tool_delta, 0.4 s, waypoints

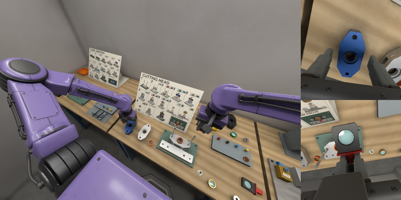R 235 427 217, 0 100 1, 87 0 -49, 17. L -137 600 347, 0 100 0, 96 0 -27, 76. Base. Camera 652, 0 73 68, 100 0 0

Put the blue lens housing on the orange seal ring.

R390452509500499500483 L500500500500500500500 B500500500
